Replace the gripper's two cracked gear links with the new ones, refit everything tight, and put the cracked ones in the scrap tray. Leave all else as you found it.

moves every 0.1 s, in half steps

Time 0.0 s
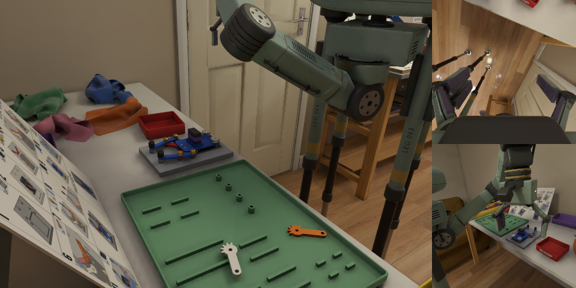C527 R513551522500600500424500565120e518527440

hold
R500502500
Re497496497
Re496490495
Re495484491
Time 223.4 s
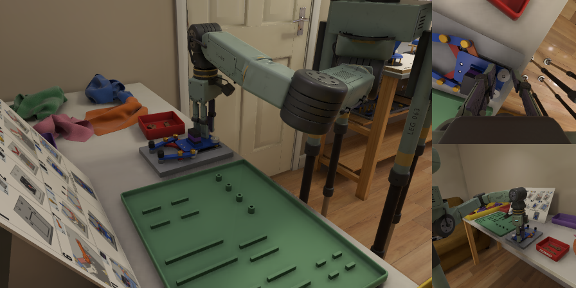C527 R494595463500600500548499588032e544548388

R500500500500384500500
R500498497500382500500
R499498498502382499500
R499500498502384499500
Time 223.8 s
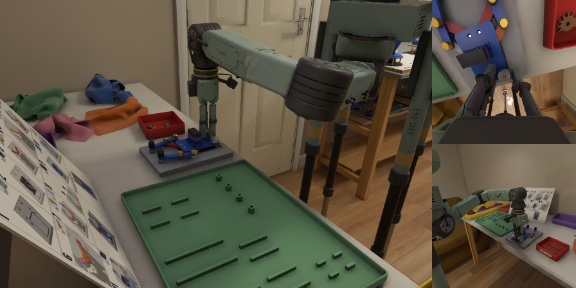C527 R494595463500600501468499595032e545542388

R499500498500382500500
R500500500500384500500
R501498502500386500500
R500500500500384500500
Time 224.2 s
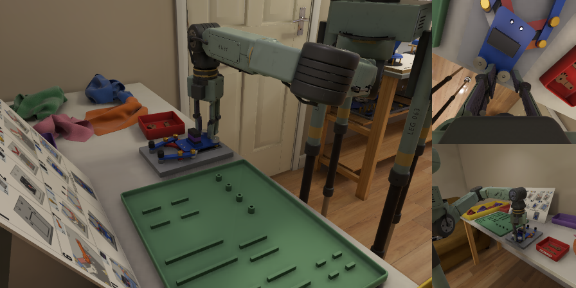C527 R494595463500600500408500539032e547535389

R500500500500384500500
R500500500502386499500
R500500497502382499500
R500498497500384500500e504490499
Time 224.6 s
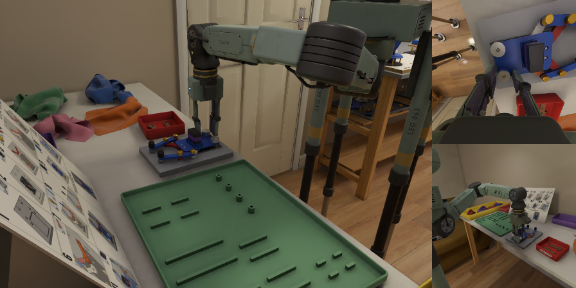C527 R494595463500600501410500457032e549528390

R500498497500386500500e502498499
R500500500500386500500e503494500
R502500499500384500500e500502500
R501498502500382500500
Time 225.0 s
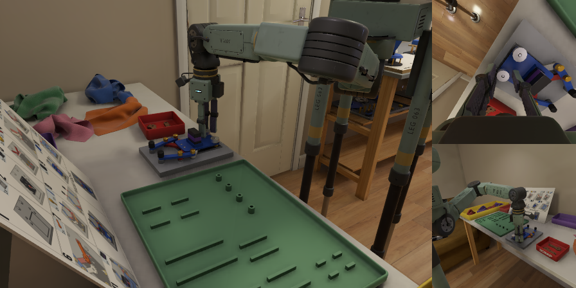C527 R495595463500600500470500405032e549527390

R500500500502382499500e499508498
R500500500502384499500e500504500
R500502500500386500500e501496502
R502500499499384498500e498500501
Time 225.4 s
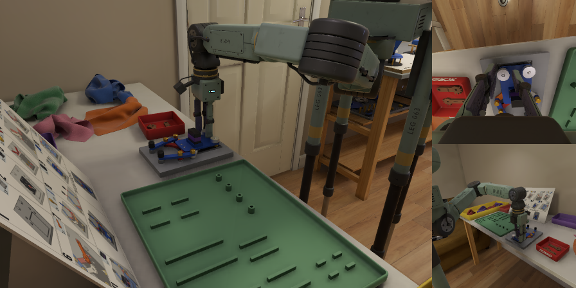C527 R494595462500600501550501414032e549527390

R501500502499382498500e498498501
R501500502502382499500e499506498
R501500502500382500500e500500500
R501500502500382500500
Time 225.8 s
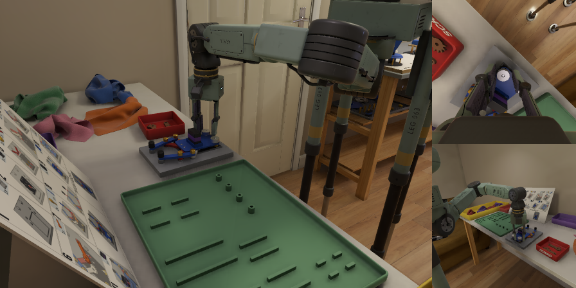C527 R495595463500600501598500480032e549527390

R500500500500390500500
R500498500500430500500
hold
hold
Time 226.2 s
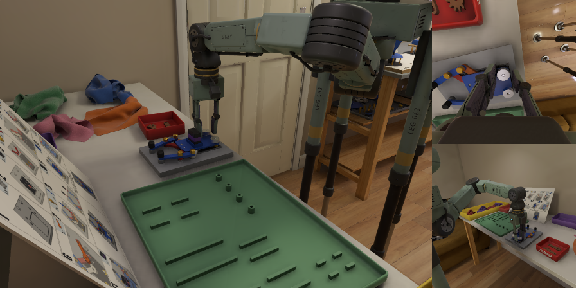C527 R495594463500600500595500532032e550522392

hold
R501500502500546500485e493524492
R500500500500592500500
R500502500500614500500
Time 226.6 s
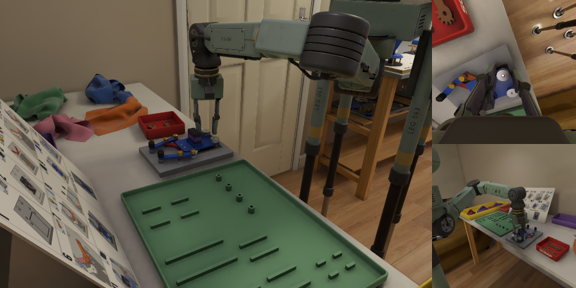C527 R495594463500600500600500501029e549526390

R499502498500618500500
R500500500500616500500
R500500500500616500500e489540494
R500500500500618500493
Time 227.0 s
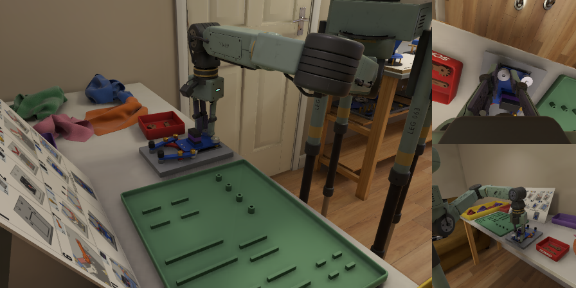C527 R495595463500600500568500426022e547534389

R498500501500618500504
R501500502500616500500
R501500502501618502500
R501500502501618502500e493536498
